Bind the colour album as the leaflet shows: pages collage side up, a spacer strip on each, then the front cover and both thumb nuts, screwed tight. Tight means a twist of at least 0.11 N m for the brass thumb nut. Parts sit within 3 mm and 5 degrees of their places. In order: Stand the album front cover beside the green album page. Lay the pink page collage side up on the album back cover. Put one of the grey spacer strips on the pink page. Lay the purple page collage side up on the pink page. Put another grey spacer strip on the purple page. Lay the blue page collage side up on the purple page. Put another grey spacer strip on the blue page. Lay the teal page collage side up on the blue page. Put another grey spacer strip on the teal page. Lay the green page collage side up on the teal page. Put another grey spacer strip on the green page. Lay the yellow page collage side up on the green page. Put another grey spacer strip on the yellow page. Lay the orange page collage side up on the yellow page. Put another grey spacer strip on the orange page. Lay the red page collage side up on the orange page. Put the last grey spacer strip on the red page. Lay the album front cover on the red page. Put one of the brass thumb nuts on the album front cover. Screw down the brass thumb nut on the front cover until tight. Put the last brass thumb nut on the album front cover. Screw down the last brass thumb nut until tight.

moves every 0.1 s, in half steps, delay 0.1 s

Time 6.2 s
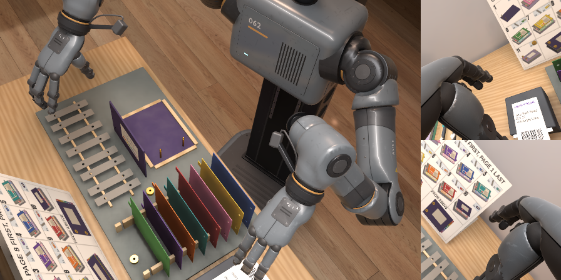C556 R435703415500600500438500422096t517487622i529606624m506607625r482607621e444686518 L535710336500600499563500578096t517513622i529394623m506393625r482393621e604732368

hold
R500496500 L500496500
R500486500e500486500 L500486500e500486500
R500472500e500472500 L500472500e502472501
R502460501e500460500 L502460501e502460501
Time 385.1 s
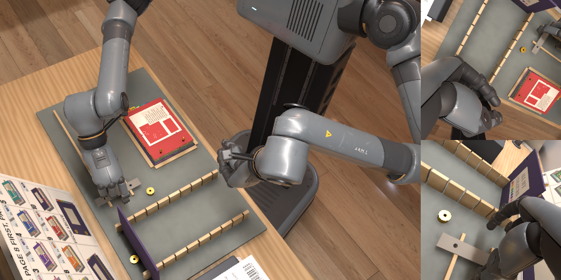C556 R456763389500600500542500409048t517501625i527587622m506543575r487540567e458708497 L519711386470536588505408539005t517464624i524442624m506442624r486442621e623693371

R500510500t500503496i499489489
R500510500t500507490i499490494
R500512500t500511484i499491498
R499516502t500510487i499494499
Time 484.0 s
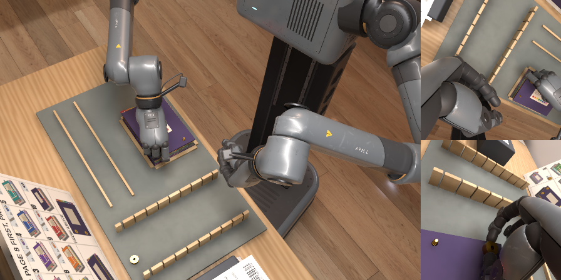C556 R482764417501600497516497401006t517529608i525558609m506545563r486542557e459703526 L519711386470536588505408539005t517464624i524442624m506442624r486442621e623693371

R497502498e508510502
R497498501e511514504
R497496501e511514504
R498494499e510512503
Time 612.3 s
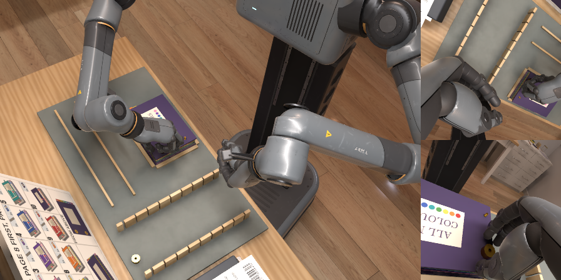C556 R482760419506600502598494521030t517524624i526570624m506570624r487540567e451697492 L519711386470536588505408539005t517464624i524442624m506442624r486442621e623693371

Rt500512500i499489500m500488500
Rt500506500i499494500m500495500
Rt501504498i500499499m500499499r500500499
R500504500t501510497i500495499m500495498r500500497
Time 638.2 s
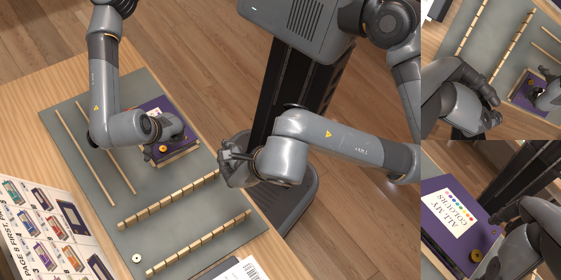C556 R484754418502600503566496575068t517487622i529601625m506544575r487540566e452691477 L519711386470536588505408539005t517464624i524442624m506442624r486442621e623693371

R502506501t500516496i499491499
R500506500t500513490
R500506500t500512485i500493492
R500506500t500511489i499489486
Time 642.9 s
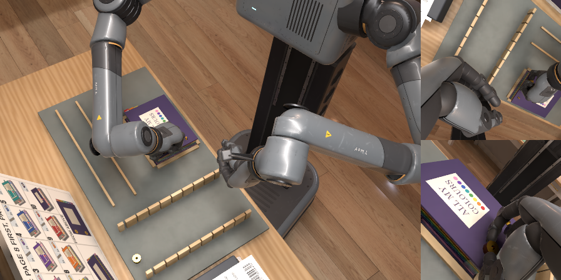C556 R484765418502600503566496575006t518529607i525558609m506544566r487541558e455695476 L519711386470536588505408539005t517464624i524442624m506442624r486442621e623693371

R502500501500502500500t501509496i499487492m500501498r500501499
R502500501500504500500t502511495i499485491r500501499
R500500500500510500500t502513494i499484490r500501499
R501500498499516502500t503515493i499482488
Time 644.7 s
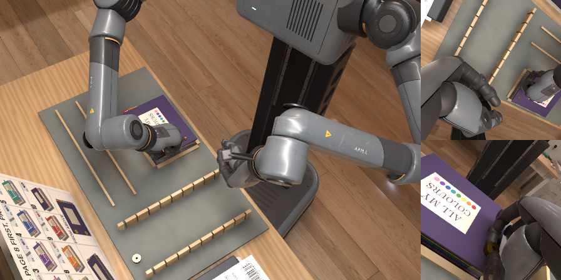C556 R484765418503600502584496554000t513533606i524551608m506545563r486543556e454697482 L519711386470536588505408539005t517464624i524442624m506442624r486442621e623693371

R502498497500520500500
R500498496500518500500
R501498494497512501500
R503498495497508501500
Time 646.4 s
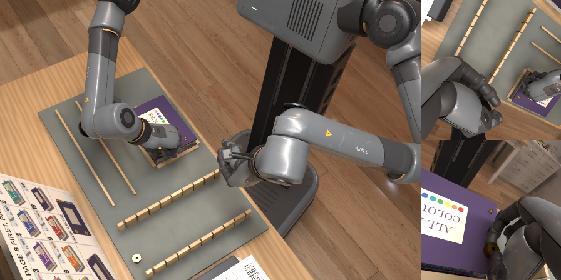C556 R484765418503600501597497525000t510535606i524550608m506545563r486543556e453699490 L519711386470536588505408539005t517464624i524442624m506442624r486442621e623693371

hold
Rt511519490
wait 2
Rt509515493i499486490
Rt503505498i499495497
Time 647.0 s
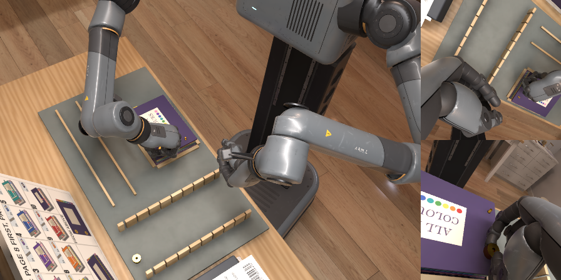C556 R485765418503600501597497522000t508534607i524550609m506545563r486543556e453699491 L519711386470536588505408539005t517464624i524442624m506442624r486442621e623693371

R498498495t500499500i500500501
Rt500499500i500501500
Rt501498499i500501499
Rt501498499i500501499
Rt502495500i500505499m500500502r500499502
Rt505490502i501514499m500499505r500499505
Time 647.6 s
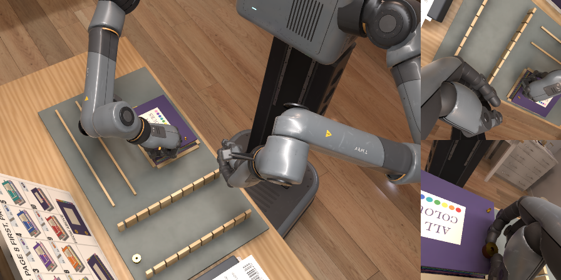C556 R484765417503600501597497522001t508532606i525554610m506545564r486543556e453699490 L519711386470536588505408539005t517464624i524442624m506442624r486442621e623693371

Rt506488502i502520498m500498507r500498506
Ri502517499m500499507r500498506
Rt505495500i500505500m500500506r500499505
Rt505498500i500498501
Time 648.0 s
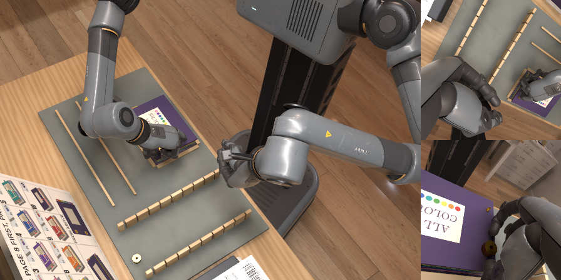C556 R484765417503600501597497523023t514519608i526574608m506543572r487540564e453699490 L519711386470536588505408539005t517464624i524442624m506442624r486442621e623693371

Rt502501500r500500502
Rt500503500m500500501
Rt499504500i500499500
hold
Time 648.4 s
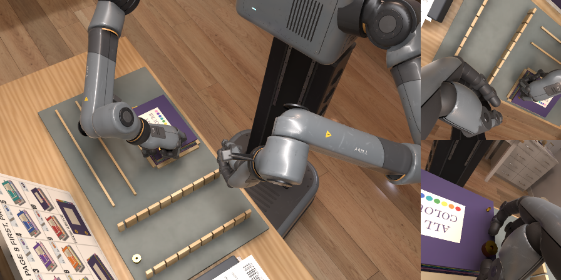C556 R484765417503600501597497523021t518520608i526571609m506544574r487540566e453699490 L519711386470536588505408539005t517464624i524442624m506442624r486442621e623693371

hold
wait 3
R500498500
R500496500
R500496500
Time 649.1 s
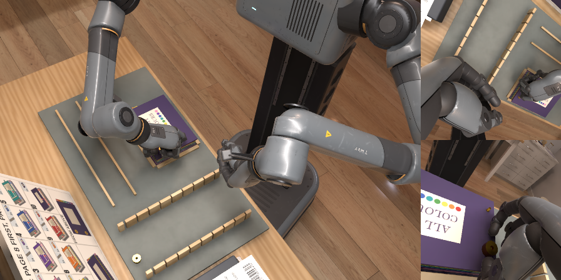C556 R484765417503600501597497523018t517522608i526570609m506544575r487540566e453699490 L519711386470536588505408539005t517464624i524442624m506442624r486442621e623693371

R499496502
R499494502
hold
hold
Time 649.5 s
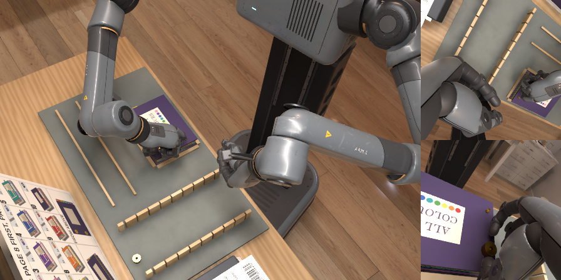C556 R484764418503600501597497522018t517522608i526570609m506544575r487540566e452698491 L519711386470536588505408539005t517464624i524442624m506442624r486442621e623693371

hold
R500496500
R500488500
R499476502
R494468506500502500500
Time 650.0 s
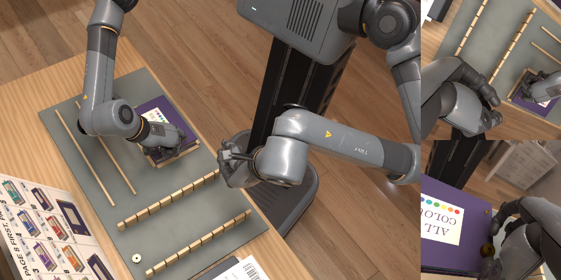C556 R484762418503600501597497523018t517522608i526570609m506544575r487540566e452697491 L519711386470536588505408539005t517464624i524442624m506442624r486442621e623693371

R484462516500506500500
R474460529500508500500
R464464544500514500500
R458468554500518500500
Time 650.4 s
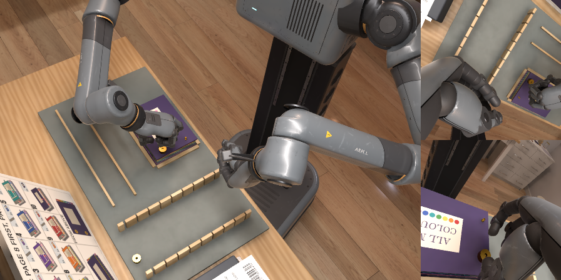C556 R480754422503600500598497518018t517522608i526570609m506544575r487540566e448693500 L519711386470536588505408539005t517464624i524442624m506442624r486442621e623693371

R450472559500520500500
R447472562500520500500
R445472561502520501500
R446472559502522501500
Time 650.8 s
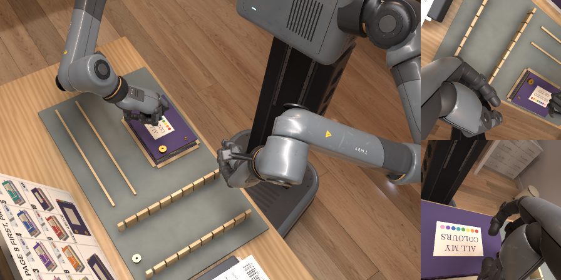C556 R469747435502600500600498503018t517522608i526570609m506544575r487540566e447685517 L519711386470536588505408539005t517464624i524442624m506442624r486442621e623693371

R446474559500522500500
R444474562500520500500
R444474562502520501500
R444472562502520501500
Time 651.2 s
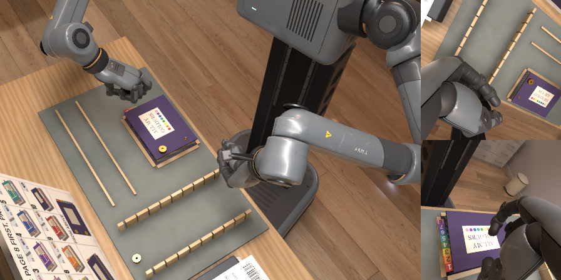C556 R457741448502600499599498487018t517522608i526570609m506544575r487540566e448674531 L519711386470536588505408539005t517464624i524442624m506442624r486442621e623693371

R444470562500520500500
R445470561500520500500
R452474553502518501500
R459478544502516501500
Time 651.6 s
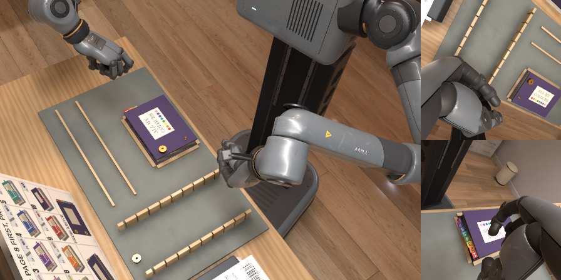C556 R447736460501600499596498473018t517522608i526570609m506544575r487540566e451663539 L519711386470536588505408539005t517464624i524442624m506442624r486442621e623693371

R472484530502512501500
R480490519
R491496508500502500500
hold
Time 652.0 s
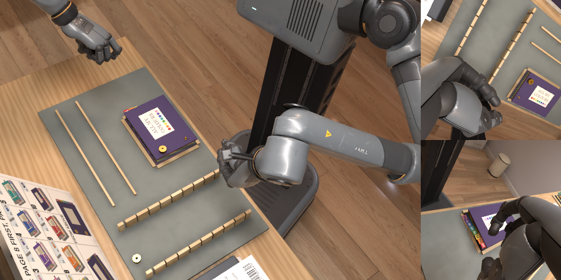C556 R439732467501600500594499465018t517522608i526570609m506544575r487540566e454655543 L519711386470536588505408539005t517464624i524442624m506442624r486442621e623693371

hold
hold
Lt500505501i501493502m500503498r500501499
Lt499520503i502477504m500512486r501510492
Lt500536501i504464501m500517467r501520473
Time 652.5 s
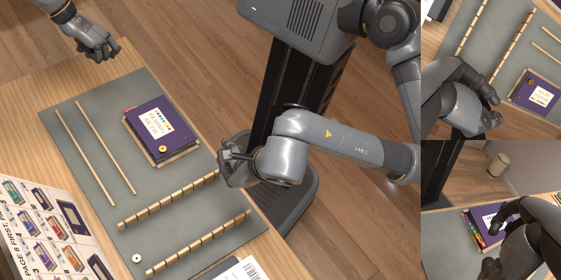C556 R439732468501600500594499465018t517522608i526570609m506544575r487540566e454655543 L519711386470536588505408539014t516471625i525433627m506448620r487446619e623693371

Lt501540497i504463497m500509459r501517457
Lt501529496i503475496m500501468r500504461
Lr499499478
Lt500506498m500499495r500500492
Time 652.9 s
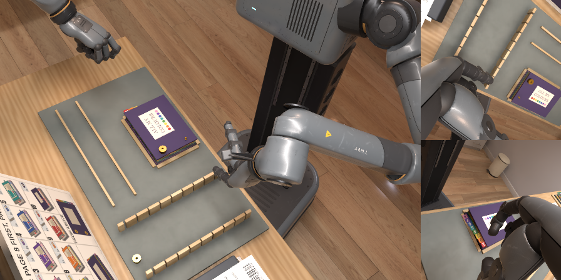C556 R439732468501600500594499465018t517522608i526570609m506544575r487540566e454655543 L519711386470536588505408539068t517511622i529396624m506457576r487460572e623693371

Lr500499495
hold
Lr500499498
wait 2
L497502498497504501500t500493502i500502501
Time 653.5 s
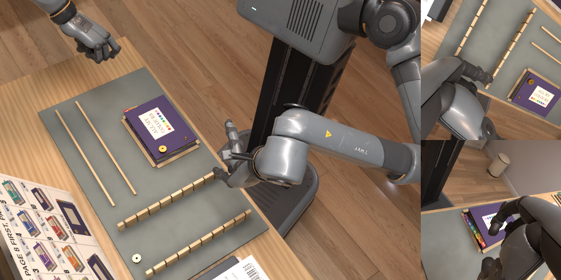C556 R439732468501600500594499465018t517522608i526570609m506544575r487540566e454655543 L519711386470536588505408539070t517513622i529396624m506456575r487460567e623693371

L494506494494508503500t500486502i499507501
L486510488487514506500t500483499i499511501
L480514482482520508500t500487495i499512499
L476516482481522510500t500489488i499510494
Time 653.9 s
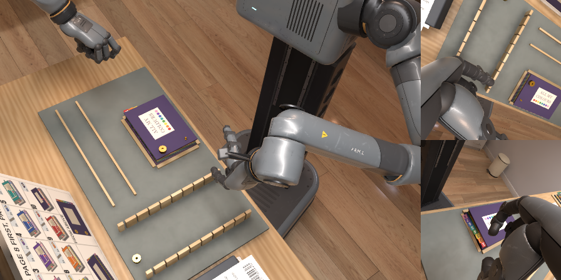C556 R440732468501600500594499465018t517522608i526570609m506544575r487540566e454655543 L517713384476541588511411545049t517497623i528406626m506456575r487460567e619693370

L474518481480524511500t500489486i499510488
L476516482477524512500t500489490i499511486
L477514484477524512500t500489495i499510490
L478516483477524512500t500497499i499510496
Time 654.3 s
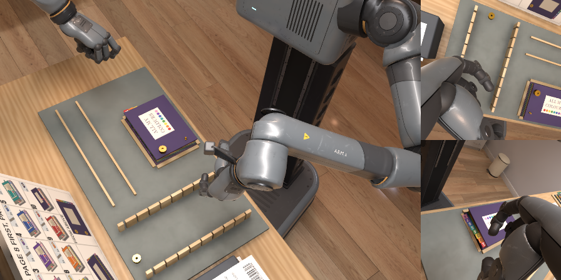C556 R439732467501600500594499465018t517522608i526570609m506544575r487540566e454655543 L512717380488554584528421555027t517483608i527422611m506456575r487460567e613693368

L478518483478524511500t500496500i500502499
L478518483478524511500t500498500i500504500
L478518483477524512500t500499499i500502499m500500499r500500499
L478518483477524512500t500501500m500499500r500499500
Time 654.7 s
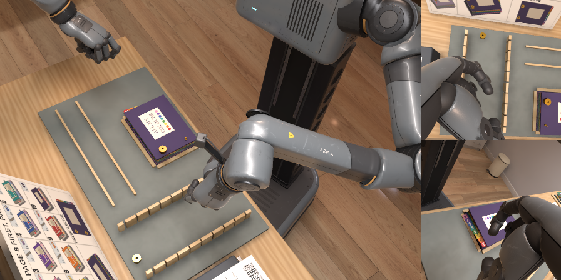C556 R439732468501600500594499465018t517522608i526570609m506544575r487540566e454655543 L507722376498566575545434560018t517478608i526429609m506456575r487460567e609693368

L479518484478524511500t500501500i500501500m500499500r500499500
L479516484478524511500t500498499i500504499m500500498r500500499
L479516481477524512500t500499500i500501500m500501500r500501500
L479518481477526512500t500499500i500499500
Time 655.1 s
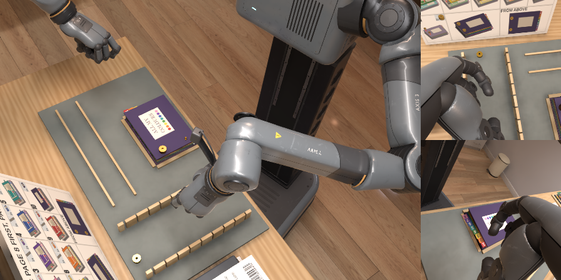C556 R439732468501600500594499465018t517522608i526570609m506544575r487540566e454655543 L503726372505578563561448560017t517477607i526432608m506456574r487459566e605693367

L480518482477526512500r500500501
L479518484480524511500
L479518484480524511500
L479520484477524512500
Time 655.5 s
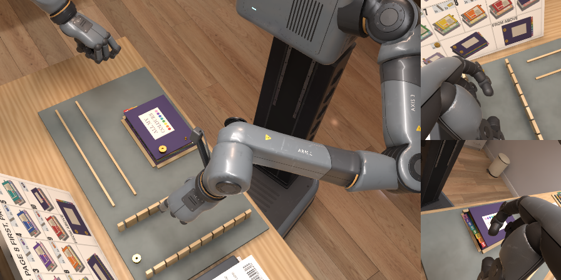C556 R439732468501600500594499465018t517522608i526570609m506544575r487540566e454655543 L498730367509587548576463554017t517477607i526430609m506457575r487460567e603693367

L479520484477524512500
L479518484478524511500
L478516483478524511500
L478516485479526513500
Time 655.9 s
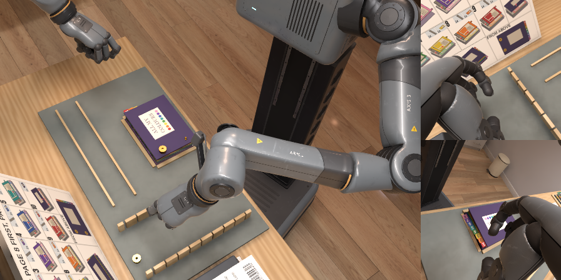C556 R439732468501600500594499465018t517522608i526570609m506544575r487540566e454655543 L494735363509595531587478543017t517477607i526430609m506457575r487460567e601694367

L479516484479526513500
L481518485477524512500
L481518485477524512500
L482520483480524511500
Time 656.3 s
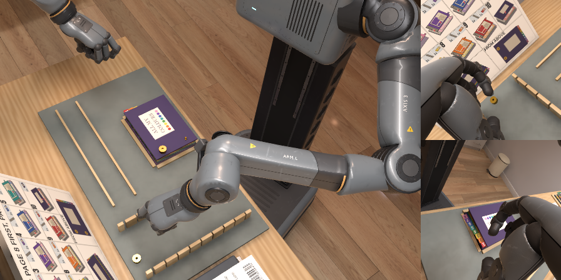C556 R439732468501600500594499465018t517522608i526570609m506544575r487540566e454655543 L490738359505599516595491530017t517477607i526430609m506457575r487460567e600695368

L480522482481522510500
L476526482484516507500
L471530482490510506500
L470534481495506504500
